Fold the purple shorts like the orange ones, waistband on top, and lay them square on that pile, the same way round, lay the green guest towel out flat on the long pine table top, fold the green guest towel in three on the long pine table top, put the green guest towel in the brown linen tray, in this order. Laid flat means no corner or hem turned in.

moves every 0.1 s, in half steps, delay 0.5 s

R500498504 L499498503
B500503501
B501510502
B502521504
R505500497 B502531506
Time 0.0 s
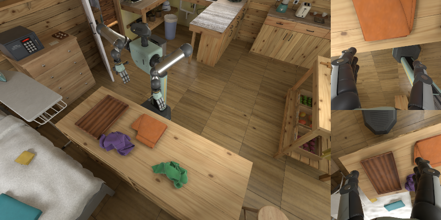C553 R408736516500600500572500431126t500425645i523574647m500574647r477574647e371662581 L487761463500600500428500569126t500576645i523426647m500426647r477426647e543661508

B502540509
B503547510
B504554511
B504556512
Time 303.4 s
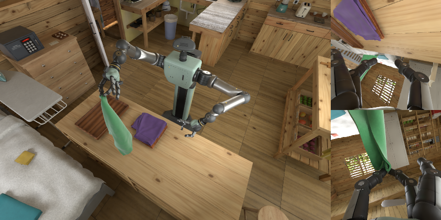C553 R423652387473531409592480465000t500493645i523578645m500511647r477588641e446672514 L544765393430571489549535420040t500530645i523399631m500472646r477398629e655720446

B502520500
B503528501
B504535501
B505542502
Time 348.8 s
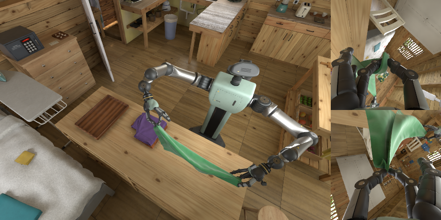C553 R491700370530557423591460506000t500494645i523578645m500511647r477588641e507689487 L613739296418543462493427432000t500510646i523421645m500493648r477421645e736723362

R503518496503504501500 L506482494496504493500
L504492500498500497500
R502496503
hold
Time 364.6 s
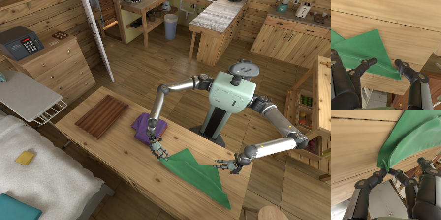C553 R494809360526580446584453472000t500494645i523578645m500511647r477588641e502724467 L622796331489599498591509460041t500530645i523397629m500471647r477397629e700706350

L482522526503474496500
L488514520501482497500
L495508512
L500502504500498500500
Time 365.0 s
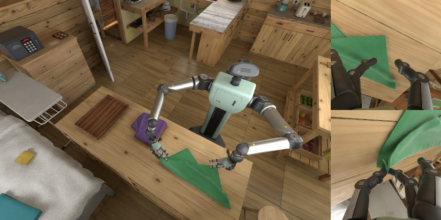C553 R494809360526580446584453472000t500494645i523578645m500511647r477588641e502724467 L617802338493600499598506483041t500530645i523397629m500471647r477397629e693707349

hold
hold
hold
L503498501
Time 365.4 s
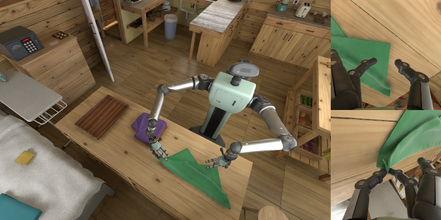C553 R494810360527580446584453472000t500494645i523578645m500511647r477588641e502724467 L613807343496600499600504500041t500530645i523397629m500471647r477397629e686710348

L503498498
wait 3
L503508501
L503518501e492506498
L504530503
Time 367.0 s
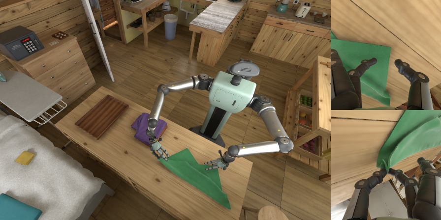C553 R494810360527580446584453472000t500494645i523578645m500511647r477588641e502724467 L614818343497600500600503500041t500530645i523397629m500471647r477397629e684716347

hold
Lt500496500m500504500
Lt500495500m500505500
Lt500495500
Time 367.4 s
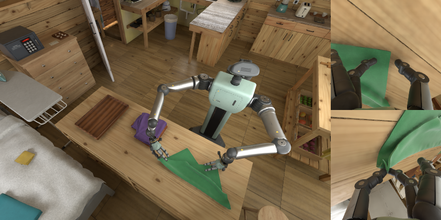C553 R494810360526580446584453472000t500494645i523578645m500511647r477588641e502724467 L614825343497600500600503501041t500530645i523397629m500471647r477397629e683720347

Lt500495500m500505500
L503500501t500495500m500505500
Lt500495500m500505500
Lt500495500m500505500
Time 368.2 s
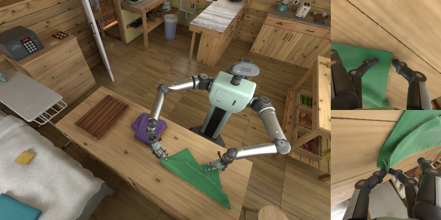C553 R494810360527580446584453472000t500494645i523578645m500511647r477588641e502724467 L614825343496600499600504500030t500523645i523397629m500476647r477397629e683721347

Lt500495500m500505500
Lt500495500m500505500
Lt500495500m500505500
Lt500495500m500505500
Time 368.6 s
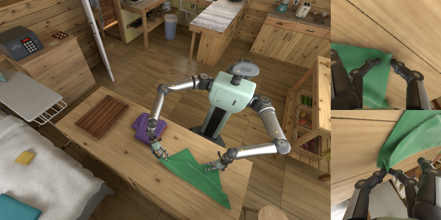C553 R494810360527580446584453472000t500494645i523578645m500511647r477588641e502724467 L614825343496600500600504500020t500518645i523397629m500480647r477397629e683721347

Lt500495500m500505500
Lt500495500m500505500
Lt500494500m500505500
Lt500494500m500501500
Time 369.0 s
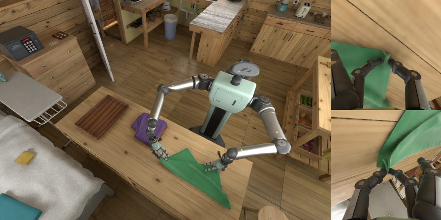C553 R494810360527580446584453472000t500494645i523578645m500511647r477588641e502724467 L614825343496600500600504500011t500513645i523397629m500484647r477397629e683721347

Lt500493499
Lt500493496m500510496r500501501
Lt500485492i500503503m500523490r500505505
Lt500479487i500506505m500534481r500506505
Lt500478486i500507506m500535480r500506505
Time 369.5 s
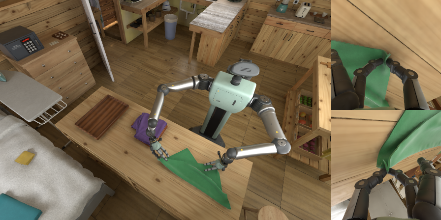C553 R494809360527580446584453472000t500494645i523578645m500511647r477588641e502724467 L614825343496600499600504500004t500508646i523397629m500487647r477397629e683720347

L503500501t500478487i500506505r500506505
Li500506505r500506505
Li500507505r500507505
Lr500506504
Li500504503
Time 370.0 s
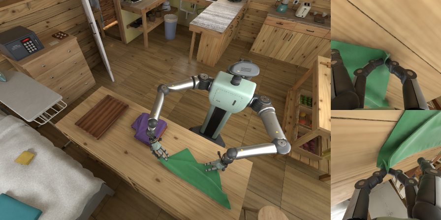C553 R494810360527580446584453472000t500494645i523578645m500511647r477588641e502724467 L614825343496600500600504500000t500506645i523401632m500488646r477402633e683721347

Li500504502r500505503
Lr500505503
Li500502501r500505503
Li500504502r500504502
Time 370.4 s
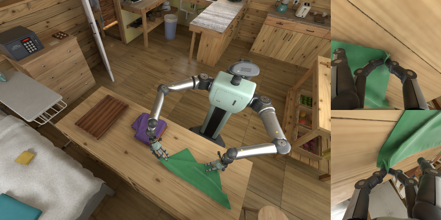C553 R494810360527580446584453472000t500494645i523578645m500511647r477588641e502724467 L614825343496600500600504500000t500506645i523408638m500488646r477409638e683721347

Li500505503
Lr500502501
Lr500503501
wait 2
Lr500503501
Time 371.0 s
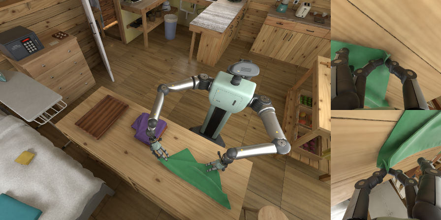C553 R494809360527580446584453472000t500494645i523578645m500511647r477588641e502724467 L614825343496600500600504500000t500506645i523413641m500488646r477416642e683720347

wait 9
R504492503 L503492501501500502500
R506486503 L503482501500502504500
R508478502 L503468501499506507500e519480501
R511474503 L504458500500508509500
R512474505 L505456497500508509500
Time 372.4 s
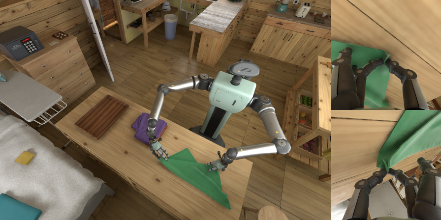C553 R494810360527580446584453472000t500494645i523578645m500511647r477588641e502724467 L614825343496600500600504500000t500506645i523418644m500488646r477422645e683720347

R511474503 L503454496500508509500
R511476503 L503456496500506509500
R509476504 L503458498500506509500
R509478504 L504464500502506508500
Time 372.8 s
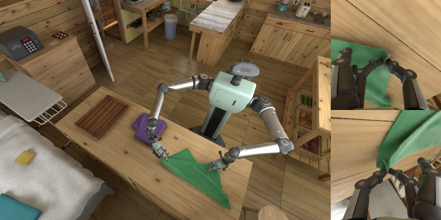C553 R495807360526580446584453472000t500494645i523578645m500511647r477588641e502723468 L615820343493600500600507498000t500506645i523418644m500488646r477422645e686718347

R506484503 L503474501
R505492502 L501486502501502502500
hold
hold
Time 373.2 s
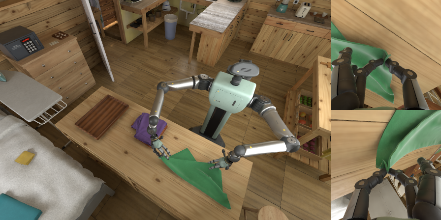C553 R496802361526580446584453472000t500494645i523578645m500511647r477588641e502721470 L615811342486599501599514492000t500506645i523418644m500488646r477422645e693714347

hold
L503500501498500501500
hold
L503498501
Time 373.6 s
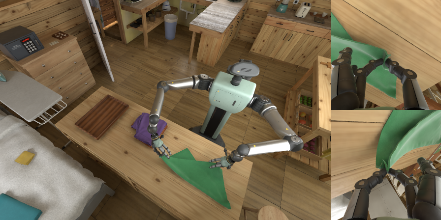C553 R497799361526580446584453472000t500494645i523578645m500511647r477588641e501719471 L615806342483599502598517490000t500506645i523418644m500488646r477422645e697712348

hold
hold
R502486503 L505486497499504503500
R502474503498500501500 L509472491497508506500e519484505
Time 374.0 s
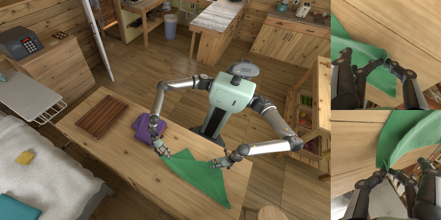C553 R497799361526580446584453472000t500494645i523578645m500511647r477588641e501719471 L615807342483598501598517490000t500506645i523418644m500488646r477422645e697712348

R506460506497500502500 L515456485494514510500
R507452508497500502500 L516442480492518514500m500533481
R508446510497500502500 L517438477490518515500
R509446509497500504500 L516442475492518514500
R508446507497500502500e501476513 L515442473492520514500
R508446507497500502500 L515442473492520514500
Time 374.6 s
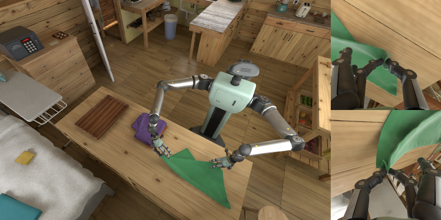C553 R497797361526580446584453472000t500494645i523578645m500511647r477588641e501718472 L615804340481598501597519487000t500506645i523418644m500488646r477422645e700711349

R509444509497500502500 L514440476492520514500e536486515
R508444510497500502500 L511440475490518515500
R506446510497500502500 L510442476490518515500
R506448510497500502500 L510440476492518514500
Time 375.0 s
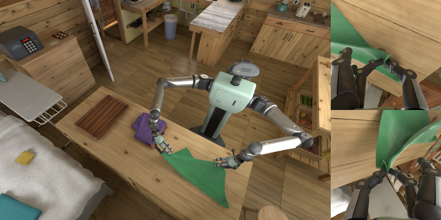C553 R499786363525579444585454473000t500494645i523578645m500511647r477588641e501715477 L618791335470595498592528472000t500506645i523418644m500488646r477422645e711707352

R507444508497500502500 L510438476491520512500
R508444510497500502500 L511438475489518513500
R508442510495500503500 L509438475491512512500
R508442510495500503500 L505438476492506511500e508484510
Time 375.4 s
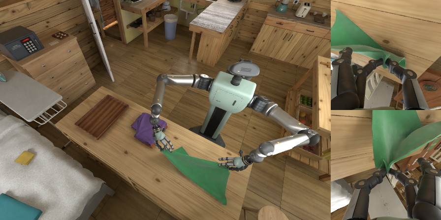C553 R500774364524578442586455475000t500494645i523578645m500511647r477588641e501709481 L621779329460592497583535457000t500506645i523418644m500489646r477422645e720705355

R506442510497500502500 L503436476492502511500
R506444510496500500500 L504438475491502509500
R508442510496500500500 L503438473491502509500
R508442510497500502500 L502440474491500509500
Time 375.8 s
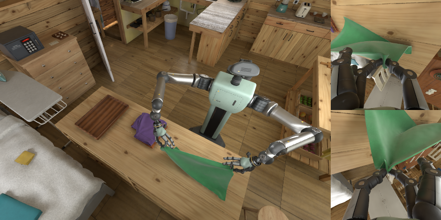C553 R502763365523576439586455476000t500494645i523578645m500511647r477588641e501706484 L622766324450587497572540443000t500506645i523418644m500488646r477422645e726704358

R506442510495500503500 L502438474491500509500
R504444511495498503500e507480508 L502438471491502509500
R505440513494498501500 L502438471491502509500e495484503
R505440513 L501442472491502509500
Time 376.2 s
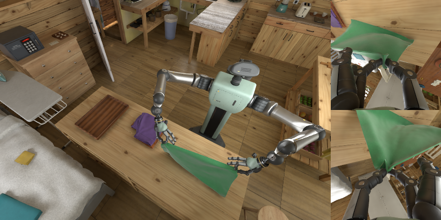C553 R503751367522574437587456478000t500494645i523578645m500512647r477588641e501703488 L622752318443582494567542438000t500506645i523418644m500488646r477422645e728701360

R505440513497500502500 L499440473491502509500
R504444511497500502500 L499442473491500509500
R503454510497500502500 L499452478493500508500
R502464508 L502466483494500506500
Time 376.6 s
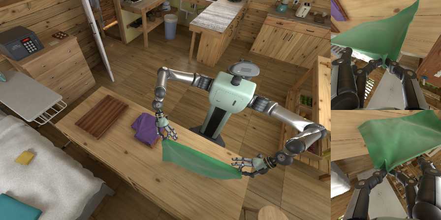C553 R505739368521572434588456480000t500494645i523578645m500512647r477588641e502700490 L622739312437577490563543435000t500506645i523418644m500488646r477422645e728699361

R501480506 L504482491
hold
L504498500
hold
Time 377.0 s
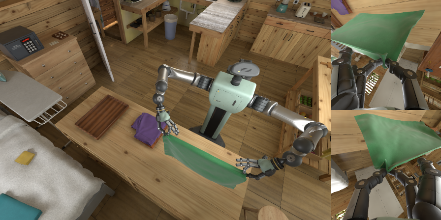C553 R506726370521570432588456482000t500494645i523578645m500512647r477588641e503696492 L621726306432572487558543431000t500506645i523418644m500488646r477422645e727696362

hold
hold
hold
hold
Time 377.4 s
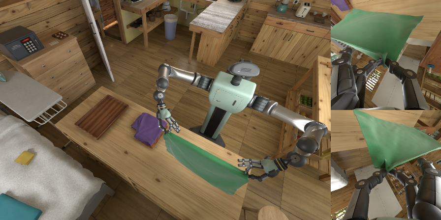C553 R507721371521570431588456483000t500494645i523578645m500512647r477588641e504695492 L620722303429569486557543430000t500506645i523418644m500488646r477422645e726695362

hold
hold
hold
hold
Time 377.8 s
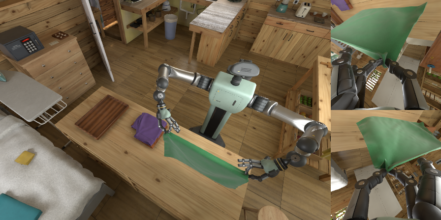C553 R507721371521570431588456483000t500494645i523578645m500512647r477588641e504695492 L620722303429569485557543430000t500506645i523418644m500488646r477422645e726695362

hold
hold
hold
hold
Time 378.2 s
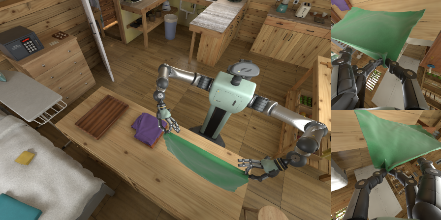C553 R507721371521570431588456483000t500494645i523578645m500512647r477588641e504695492 L620722303429569485557543430000t500506645i523418644m500488646r477422645e726695362

hold
hold
hold
hold
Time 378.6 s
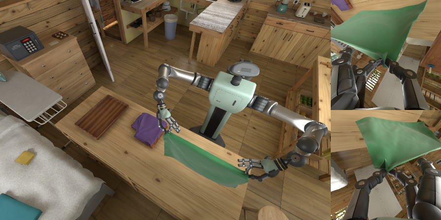C553 R507721371521570431588456483000t500494645i523578645m500512647r477588641e504695492 L620722303429569485557543430000t500506645i523418644m500488646r477422645e726695362

hold
hold
hold
hold
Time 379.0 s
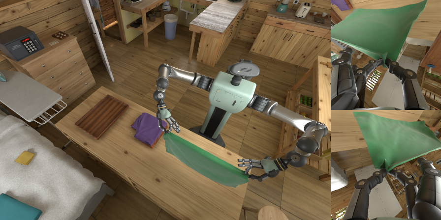C553 R507721371521570431588456483000t500494645i523578645m500512647r477588641e504695492 L620722303429569485557543430000t500506645i523418644m500488646r477422645e726695362

hold
hold
hold
hold
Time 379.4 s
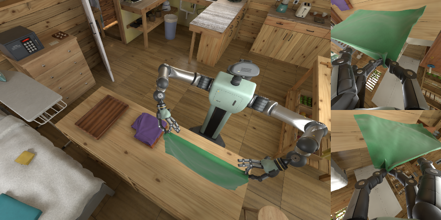C553 R507721371521570431588456483000t500494645i523578645m500512647r477588641e504695492 L620722303429569485557543430000t500506645i523418644m500488646r477422645e726695362

hold
hold
hold
hold
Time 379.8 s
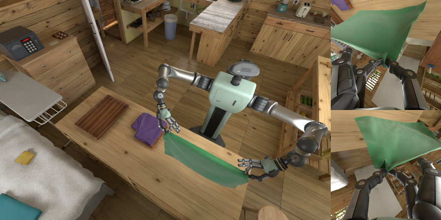C553 R507721371521570431588456483000t500494645i523578645m500512647r477588641e504695492 L620722303429569485557543430000t500506645i523418644m500488646r477422645e726695362

hold
hold
hold
hold
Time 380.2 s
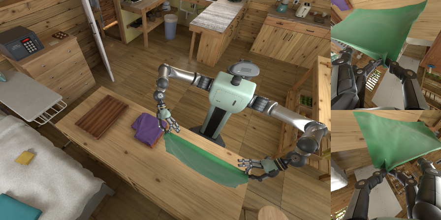C553 R507721371521570431588456483000t500494645i523578645m500512647r477588641e504695492 L620722303429569485557543430000t500506645i523418644m500488646r477422645e726695362

hold
hold
hold
hold
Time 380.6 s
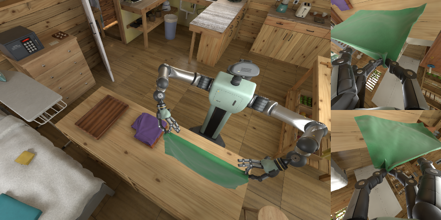C553 R507721371521570431588456483000t500494645i523578645m500512647r477588641e504695492 L620722303429569485557543430000t500506645i523418644m500488646r477422645e726695362

hold
hold
hold
hold
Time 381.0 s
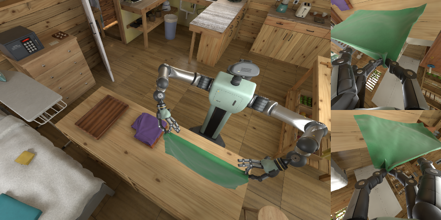C553 R507721371521570431588456483000t500494645i523578645m500512647r477588641e504695492 L620722303429569485557543430000t500506645i523418644m500488646r477422645e726695362

hold
hold
hold
hold
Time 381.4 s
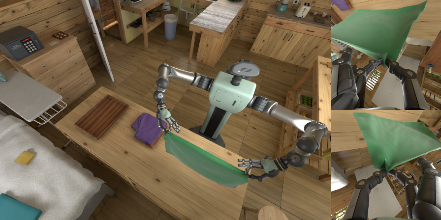C553 R507721371521570431588456483000t500494645i523578645m500512647r477588641e504695492 L620722303429569485557543430000t500506645i523418644m500488646r477422645e726695362

hold
hold
hold
hold
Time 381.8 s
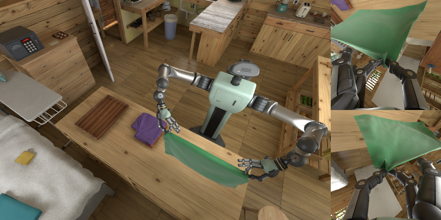C553 R507721371521570431588456483000t500494645i523578645m500512647r477588641e504695492 L620722303429569485557543430000t500506645i523418644m500488646r477422645e726695362

hold
hold
hold
hold
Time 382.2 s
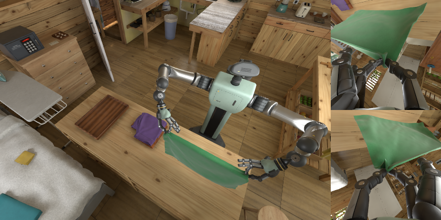C553 R507721371521570431588456483000t500494645i523578645m500512647r477588641e504695492 L620722303429569485557543430000t500506645i523418644m500488646r477422645e726695362

hold
hold
hold
R498504497498502501500 L506504494
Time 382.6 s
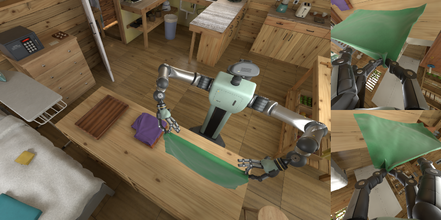C553 R507721371521570431588456483000t500494645i523578645m500512647r477588641e504695492 L620722303429569485557543430000t500506645i523418644m500488646r477422645e726695362

R499508489497502502500 L508510486498498501500
R502514478 L511516474497498502500
R503518469497502504500 L512520464497498502500
R504520466496502505500 L514520460496498500500
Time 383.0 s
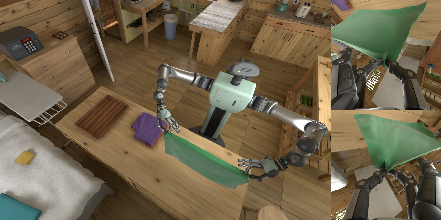C553 R507721371521570431588456483000t500494645i523578645m500512647r477588641e504695492 L620722303429569485557543430000t500506645i523418644m500488646r477422645e726695362

R504518466 L513522461496498500500
R502518467497502504500 L512520464494498501500e493502495
R502520467496502505500 L512520464
R504522466496502505500 L514520463496498500500
